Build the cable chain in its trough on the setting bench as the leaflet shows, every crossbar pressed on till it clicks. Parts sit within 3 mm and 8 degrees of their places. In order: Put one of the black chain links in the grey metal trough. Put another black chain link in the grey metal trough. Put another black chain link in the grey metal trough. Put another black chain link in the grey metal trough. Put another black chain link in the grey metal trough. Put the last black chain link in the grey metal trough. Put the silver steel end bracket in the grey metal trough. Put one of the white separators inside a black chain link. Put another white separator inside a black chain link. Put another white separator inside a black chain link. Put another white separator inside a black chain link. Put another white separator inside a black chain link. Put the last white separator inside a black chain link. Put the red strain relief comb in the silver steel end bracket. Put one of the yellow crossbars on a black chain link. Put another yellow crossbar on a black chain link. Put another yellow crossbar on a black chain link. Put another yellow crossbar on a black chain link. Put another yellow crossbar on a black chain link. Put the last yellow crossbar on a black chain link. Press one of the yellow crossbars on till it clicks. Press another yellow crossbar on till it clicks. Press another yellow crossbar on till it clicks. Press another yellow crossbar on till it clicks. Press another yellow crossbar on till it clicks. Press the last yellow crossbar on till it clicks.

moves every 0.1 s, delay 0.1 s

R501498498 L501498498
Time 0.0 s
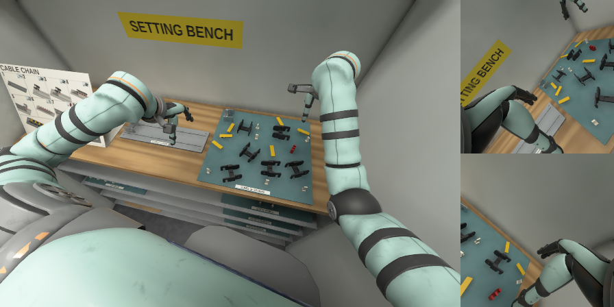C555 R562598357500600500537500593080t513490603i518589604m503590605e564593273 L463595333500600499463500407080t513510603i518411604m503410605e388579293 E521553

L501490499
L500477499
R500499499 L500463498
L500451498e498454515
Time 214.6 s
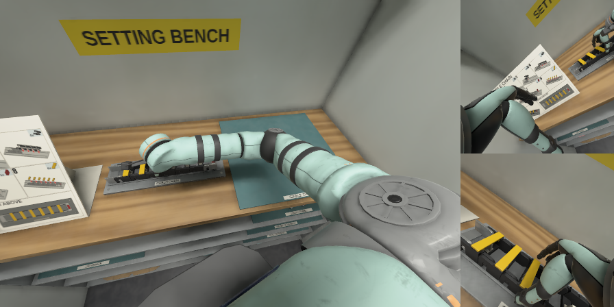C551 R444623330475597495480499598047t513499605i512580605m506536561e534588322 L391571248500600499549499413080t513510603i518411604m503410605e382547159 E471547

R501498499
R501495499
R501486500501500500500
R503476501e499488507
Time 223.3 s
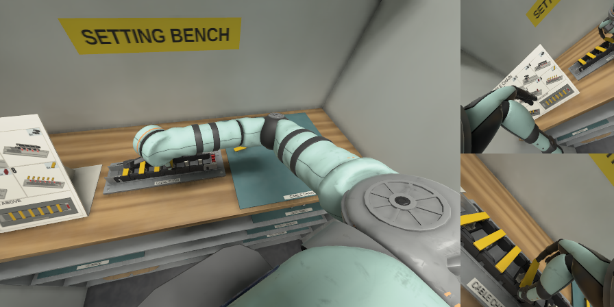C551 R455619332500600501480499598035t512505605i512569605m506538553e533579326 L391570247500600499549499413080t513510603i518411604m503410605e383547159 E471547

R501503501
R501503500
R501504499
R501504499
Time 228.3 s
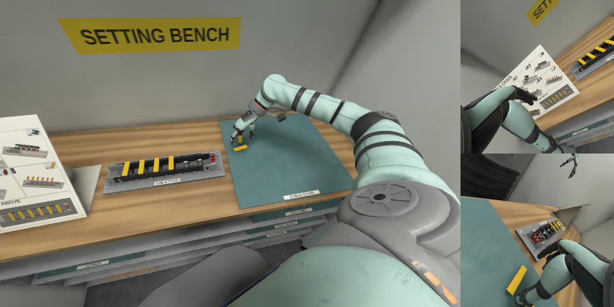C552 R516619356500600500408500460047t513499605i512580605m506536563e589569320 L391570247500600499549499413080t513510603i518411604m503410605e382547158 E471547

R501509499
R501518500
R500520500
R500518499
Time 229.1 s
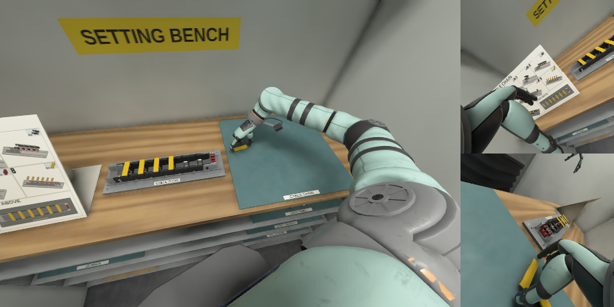C552 R516630356500600499408500460047t513499605i512580605m506536563e587575319 L391570247500600499549499413080t513510603i518411604m503410605e382547158 E471547

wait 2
Rt500502500i501497500
Rt500508500i501491500
Rt500511500i500488500
Rt500511500i500489500
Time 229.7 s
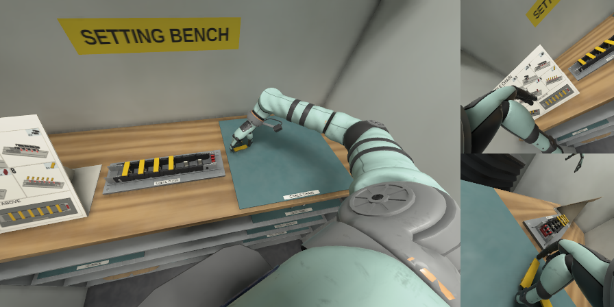C551 R516630356500600500408500460042t513501605i513577605m506536563e587576319 L391570247500600499549499413080t513510603i518411604m503410605e382547158 E471547

Rt500501500i500499500
Rt500503500i500494500m500500499
Rt501510500i501488500m500500497
Rt501515499i501484499
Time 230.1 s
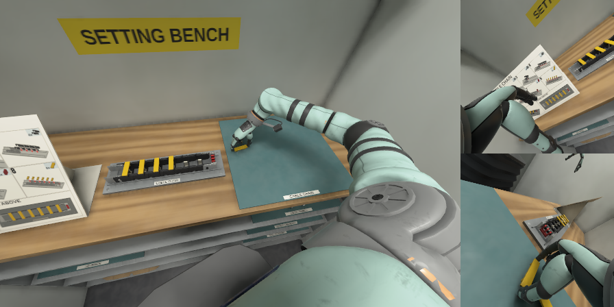C551 R516630356500600500408500460036t513505605i513571605m506536562e587576319 L391570247500600499549499413080t513510603i518411604m503410605e382547158 E471547

R501496499m500500497
R501486499t500516499i501485498m500500497
R500473499501502500500
R498460500500513500500m500500497
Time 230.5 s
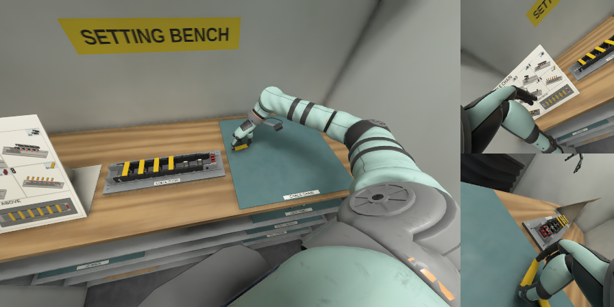C552 R516626356500600500408500461034t513506605i513570605m506536558e589572319 L391570247500600499549499413080t513510603i518411604m503410605e382547158 E471547

R493455503500525500500
R480468509500533500500
R467484515500537501500m500500498
R460493519500538501500
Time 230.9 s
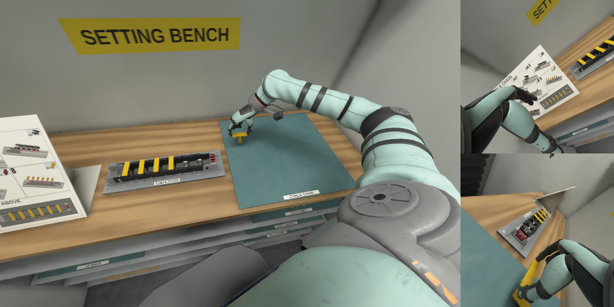C551 R509611360501600500400501500034t512506605i513570605m506536556e590564321 L391570248500600499549499413080t513510603i518411604m503410605e382547159 E471547

R457497521500539501500
R455499521501539501500m500501498
R453499521501539500500
R446498517501538500500
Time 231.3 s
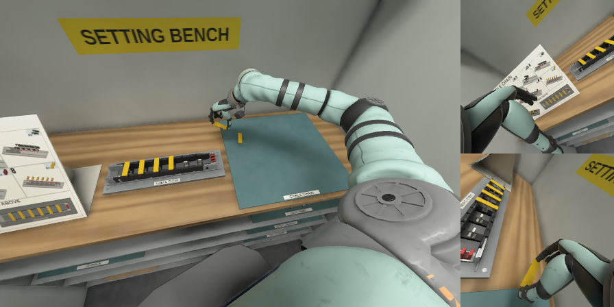C552 R490611369500600499417501556035t512506605i513570605m506537553e574565328 L391570247500600499549499413080t513510603i518411604m503410605e382547158 E471547

R443498507502537500500
R455499479502533500500
R471499451502527500500
R487498437502521500500
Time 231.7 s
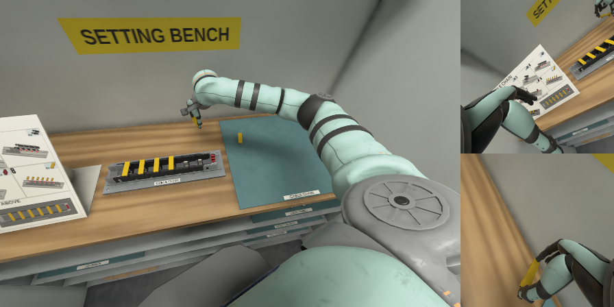C552 R469611366500600499457501590035t512506605i513570605m506537553e553568331 L391570247500600499549499413080t513510603i518411604m503410605e383547158 E471547

R497499433501516499500
R500504438500511499500
R500510449500507499500
R501517470
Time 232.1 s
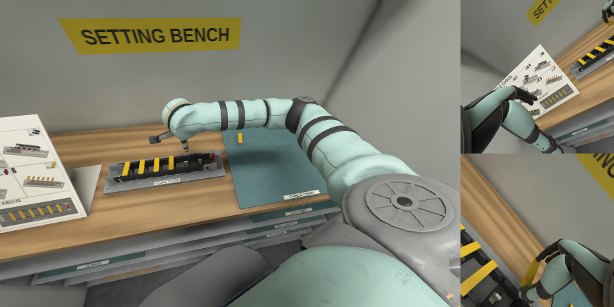C551 R466612339499600501478499597035t512506605i513570605m506537553e545570331 L391570247500600499549499413080t513510603i518411604m503410605e382547159 E471547

R501521490
R501514498499500499500
hold
hold
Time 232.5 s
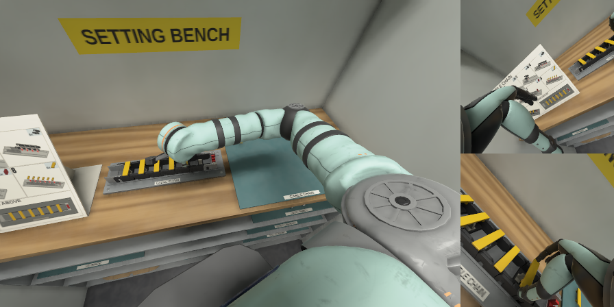C551 R467619334500600500480500598035t512506605i513570605m506537553e544574330 L391570247500600499549499413080t513510603i518411604m503410605e382547158 E471547

hold
hold
hold
R502499500
hold
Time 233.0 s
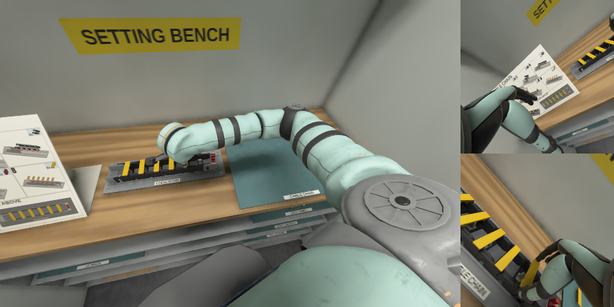C551 R467619334500600500479500598035t512506605i513570605m506537553e544574330 L391570247500600499549499413080t513510603i518411604m503410605e382547159 E471547

R502499500
hold
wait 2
R501500500
R501503501500500501500
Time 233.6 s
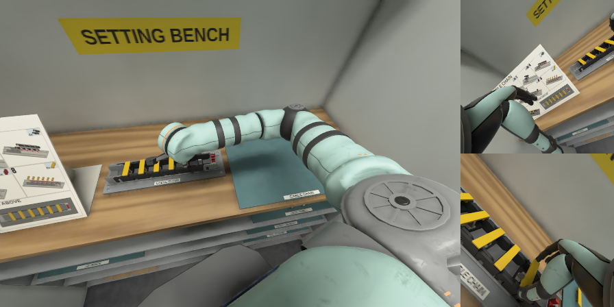C551 R467619334500600500479500598035t512506605i513570605m506537553e545574330 L391570247500600499549499413080t513510603i518411604m503410605e382547159 E471547

R501504501
R501503500
R501503500
R501504500
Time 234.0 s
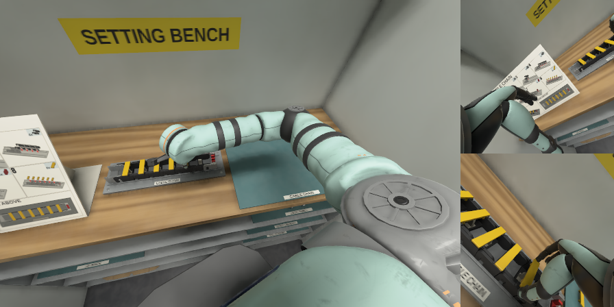C551 R467621335499600500479500598035t512506605i513570605m506537553e545576329 L391570247500600499549499413080t513510603i518411604m503410605e382547159 E471547

R501504499
R501503499
hold
R502500499
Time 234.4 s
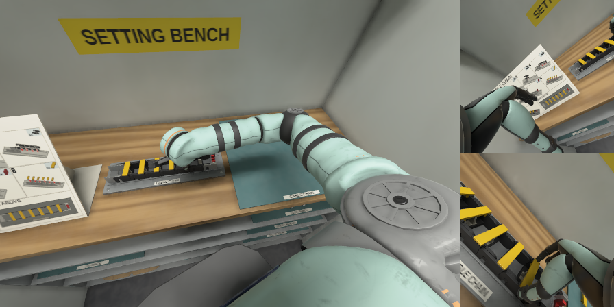C551 R466623335499600500479500598035t512506605i513569605m506537553e545576329 L391570247500600499549499413080t513510603i518411604m503410605e382547159 E471547

hold
R501500500
Rt500514499i501487499
Rt500506500i500495500
Rt501500500i500501500
Rt500499500i500501500
Rt500499500i500502500
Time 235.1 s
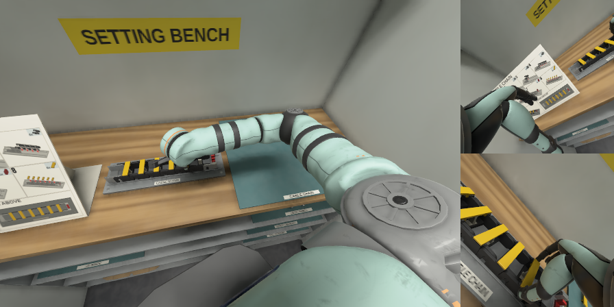C551 R466623335499600500479500598036t512505605i512570605m506537553e545577329 L391570248500600499549499413080t513510603i518411604m503410605e382547159 E471547

Rt500498500i500502500
Rt500496500i500505500
Rt500494500i500508500m500499504
Rt500496500m500500505
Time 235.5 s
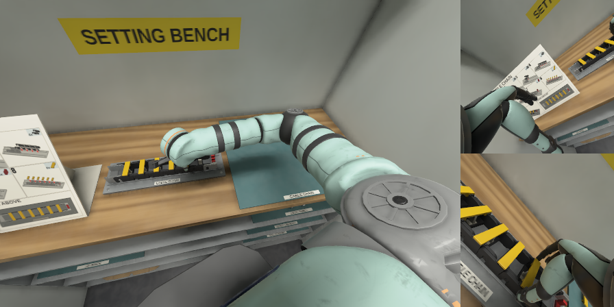C551 R466623335499600500479500598042t512501605i512575605m506537553e545577329 L391570247500600499549499413080t513510603i518411604m503410605e382547159 E471547

Rm500500505
Rm500500505
Rm500500505
hold
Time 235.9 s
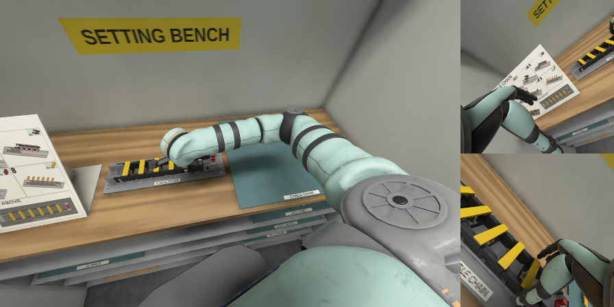C551 R466623335499600500479500598048t512498605i512580605m506537559e545577329 L391570247500600499549499413080t513510603i518411604m503410605e382547159 E471547

hold
R502497499
R502487499
R503476500500501500500
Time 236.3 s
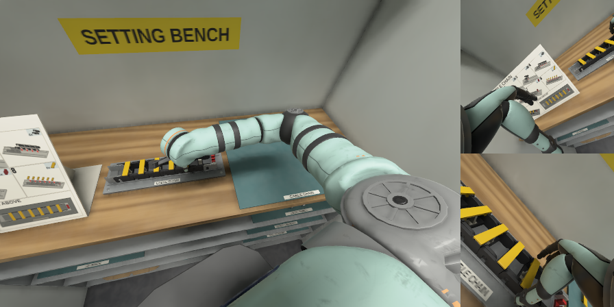C551 R467621334499600500479500598048t512498605i512580605m506537562e545575329 L391570247500600499549499413080t513510603i518411604m503410605e382547158 E471547

R519477500500502500500
R540482501500503500500
R556490502500504500500
R565496504500505500500
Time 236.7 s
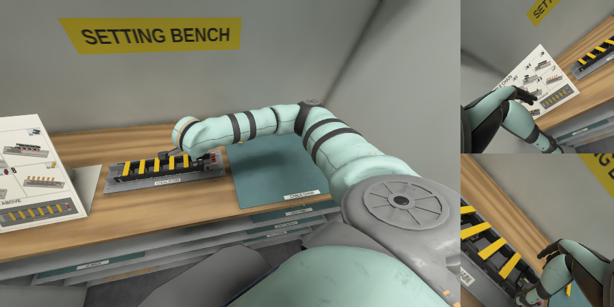C551 R482614335499600501483499599048t512498605i512580605m506537562e559570331 L391570247500600499549499413080t513510603i518411604m503410605e383547159 E471547

R564499515499506499500
R558499529499506499500
R546499543500506499500
R534499554500506499500
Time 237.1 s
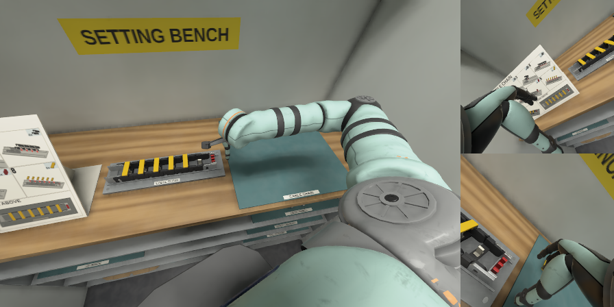C551 R504613344499600500491500600048t512498605i512580605m506537562e579565327 L391570248500600499549499413080t513510603i518411604m503410605e382547159 E471547

R526499557500505499500
R522501553501504500500
R516508535501503500500
R509515516
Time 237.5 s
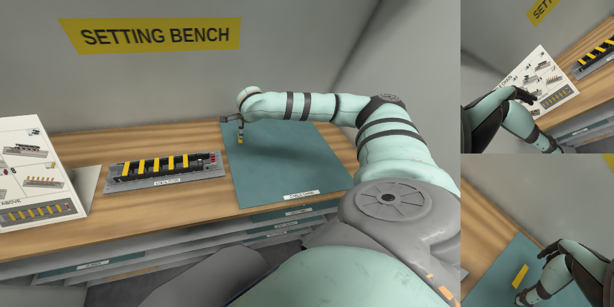C552 R515615368500600499498501600048t512498605i512580605m506537562e587561323 L391570248500600499549499413080t513510603i518411604m503410605e382547158 E471547

R503512505501501500500
hold
R500500499
hold
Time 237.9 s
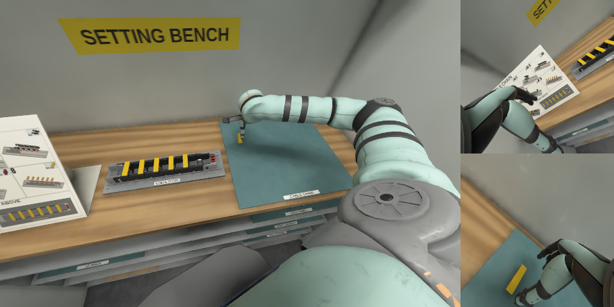C551 R516619370500600500499500600048t512498605i512580605m506537562e587563323 L391570247500600499549499413080t513510603i518411604m503410605e382547159 E471547

hold
hold
R500508499
R500518499
R501521500
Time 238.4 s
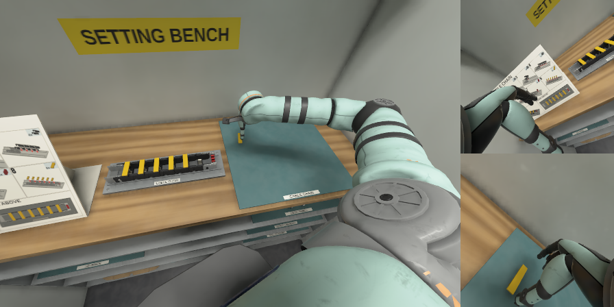C551 R516622370500600500499500600048t512498605i512580605m506537562e586566322 L391570248500600499549499413080t513510603i518411604m503410605e382547159 E471547

R501518500
R501513499
R501507499
R500503499
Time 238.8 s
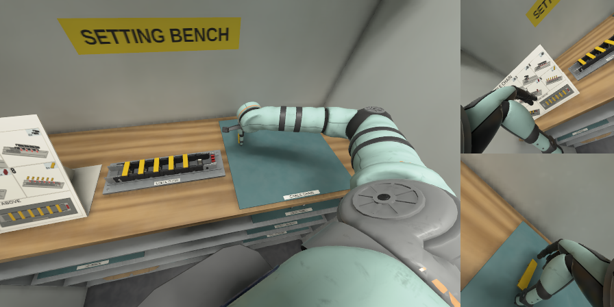C552 R516630370500600500499500600048t512498605i512580605m506537562e586569322 L391570247500600499549499413080t513510603i518411604m503410605e382547158 E471547

R500500499
hold
hold
Rt500505500i500495500
Rt500511500i500489500
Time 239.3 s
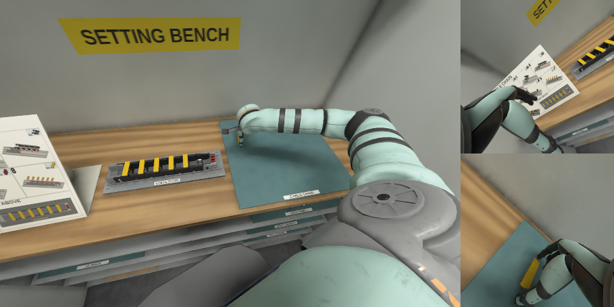C551 R516630370500600500499500600046t512499605i512579605m506537562e585570322 L391570247500600499549499413080t513510603i518411604m503410605e382547158 E471547

Rt500511500i500488500
Rt500510500i500491500
Rt501502500i501497500
Rt501507500i501492500m500500498
Rt501513499i502486499m500500497
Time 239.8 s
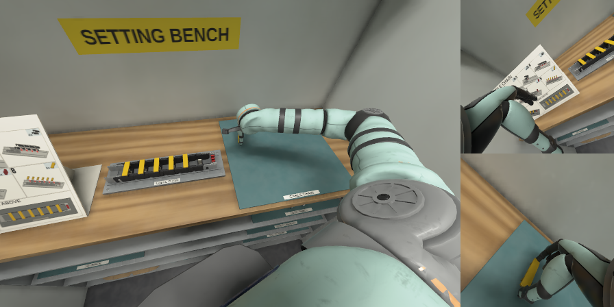C551 R516630370500600500499500600036t513506605i512572605m506537562e585570322 L391570247500600499549499413080t513510603i518411604m503410605e382547158 E471547

Rt500514499i501486499
R501493499t500516498i501484498m500500497
R501482499t500516499
R500468498m500500497
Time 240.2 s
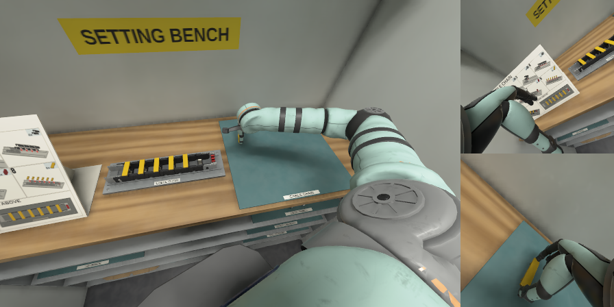C552 R516628370500600500499500600034t512507604i513571605m506537558e586569322 L391570247500600499549499413080t513510603i518411604m503410605e382547158 E471547

R498456497500499500500t501516499
R487459488500497500500
R471474473500495500500m500500498e484492509
R459488463499494499500
